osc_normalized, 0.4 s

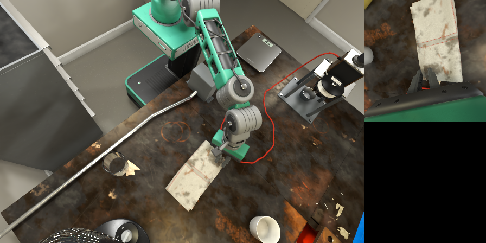R 384 664 886, 12 24 -96, 17 -96 -22, 19. Camera 657 576 1579, -36 -17 -92, -70 69 15

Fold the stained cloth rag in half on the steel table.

[-0.004, 0.023, 0.107, 0.006, -0.010, 0.000, 0.53]
